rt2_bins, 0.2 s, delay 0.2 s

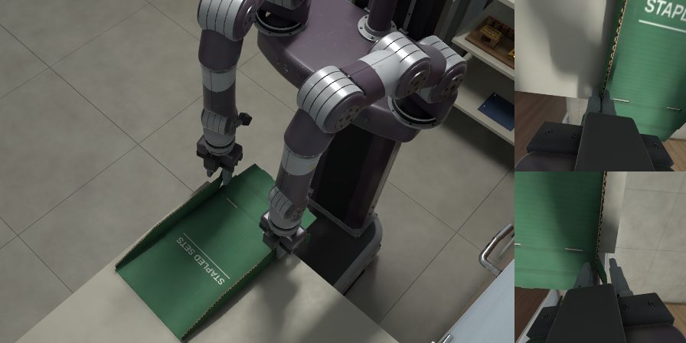R 352 -111 910, 0 0 -100, 20 -98 0, 34. L 402 117 894, 0 0 -100, -9 -100 0, 7. Base. Camera 964 441 2192, -44 -32 -84, -65 76 5

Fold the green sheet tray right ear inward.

0 122 126 127 128 128 139 164 128 128 128 128 128 128 243 128 128 128
